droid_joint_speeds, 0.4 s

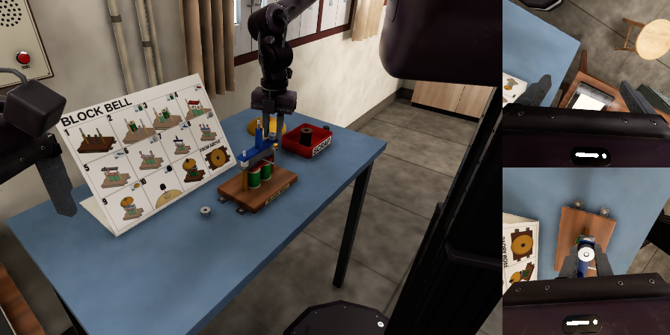R joints 68 52 -99 114 -71 -23 64, 356 -197 971, 0 0 -100, -100 7 0, 24. L joints -32 125 11 100 -60 24 120, 450 440 1158, 0 0 -100, 0 100 0, 110. Torso joints 920. Base. Camera 180 572 1382, 25 -79 -56, -96 -29 0

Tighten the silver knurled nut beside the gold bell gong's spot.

[-0.18, 0.01, 0.20, -0.03, -0.08, -0.06, 2.05, 0.85, -0.02, 0.00, 0.01, -0.01, 0.01, 0.00, 0.00, 0.00, 0.003, 0.000, 0.000, 0.000]
